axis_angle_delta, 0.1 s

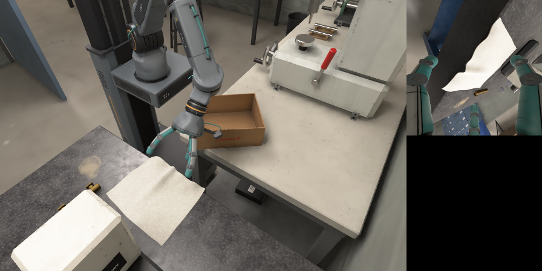R 498 -335 154, 0 -65 -76, 8 -75 65, 142, tips 0 -80 146, 70 40 147, -69 40 147. Camera 866 -655 771, -43 53 -73, 80 60 -3

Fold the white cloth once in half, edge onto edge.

position: 0.1 -0.1 -2.9; rotation: -0.96 -0.23 -0.18 8.4; gripper: 14.2; thumb: 0.0 0.0 0.0; index: 0.0 0.0 0.0; middle: 0.0 0.0 0.0
